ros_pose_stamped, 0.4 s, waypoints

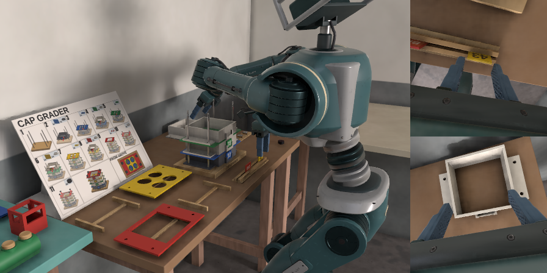R 623 -336 100, 57 -1 -82, -2 -100 0, 92. L 259 -169 47, 0 0 -100, 0 -100 0, 45. Base. Camera -259 1159 584, 47 -82 -32, -87 -49 0
right_pose: {position: {x: 0.6231, y: -0.3356, z: 0.1000}, orientation: {x: 0.955, y: -0.011, z: 0.297, w: 0.003}}
right_gripper: {position: 0.0923}
left_pose: {position: {x: 0.2586, y: -0.1689, z: 0.0474}, orientation: {x: 1.000, y: -0.002, z: -0.001, w: 0.000}}
left_gripper: {position: 0.0447}
base: {forward: 0.0000, left: 0.0000, turn_left: 0.000}

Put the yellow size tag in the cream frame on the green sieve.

right_pose: {position: {x: 0.6227, y: -0.3348, z: 0.1003}, orientation: {x: 0.955, y: -0.011, z: 0.298, w: 0.003}}
left_pose: {position: {x: 0.2586, y: -0.1686, z: 0.0365}, orientation: {x: 1.000, y: -0.002, z: -0.001, w: 0.000}}
